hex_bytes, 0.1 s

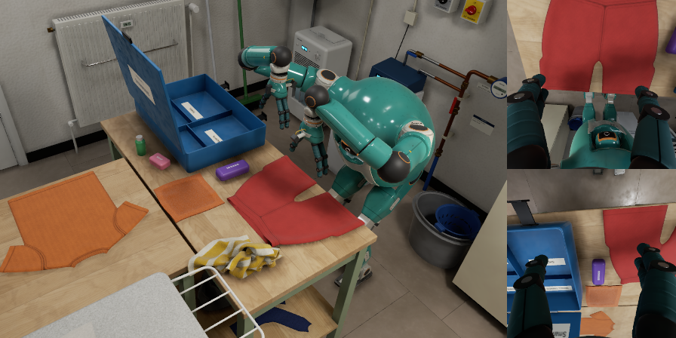R 111 927 1421, -6 100 -2, 55 1 -83, 126, tips 0 -75 146, 12 74 147, -12 74 147. L 213 916 1147, 0 100 0, -59 0 81, 126, tips 0 75 145, 12 -74 147, -12 -74 147. Base. Camera 1925, 3 64 77, 100 -4 0

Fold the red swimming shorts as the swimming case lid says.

7CB7CC7F182A755889000800800800800800800800800800800800800800800800000800800800800800800800800800800800800
